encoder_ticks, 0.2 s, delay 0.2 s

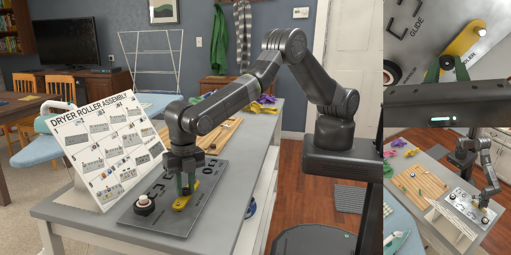R joints -58 64 44 0 72 102, 480 558 42, 0 0 -100, -69 -72 0, 27. Torso joints 430. Base. Camera 183 1220 484, 36 -88 -33, -93 -36 -4
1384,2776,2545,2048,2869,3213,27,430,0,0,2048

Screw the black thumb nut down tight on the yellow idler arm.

1384,2778,2542,2048,2871,3351,0,430,0,0,2048
